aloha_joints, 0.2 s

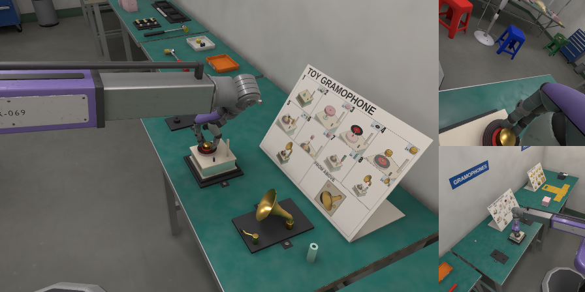R joints 1 80 220 30 -101 -123, 666 70 84, -1 -1 -100, -53 85 -1, 21, tips 15 28 122, 24 64 123, 6 64 123, -8 32 78, -18 32 70. Torso joints 712. Base. Camera 375 -658 692, 33 71 -62, 91 -42 -1
[0.022, 1.390, 0.220, 0.528, -1.756, -2.148, 0.23, 0.015, 0.028, 0.122, 0.024, 0.064, 0.123, 0.006, 0.064, 0.123, -0.008, 0.032, 0.078, -0.018, 0.032, 0.070, 0.712, 0.000, 0.000, 0.000]

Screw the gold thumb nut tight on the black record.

[0.065, 1.374, 0.163, 0.645, -1.449, -1.742, 0.02, 0.017, 0.048, 0.115, 0.022, 0.057, 0.121, 0.006, 0.054, 0.119, -0.008, 0.031, 0.074, -0.017, 0.031, 0.066, 0.712, 0.000, 0.000, 0.000]
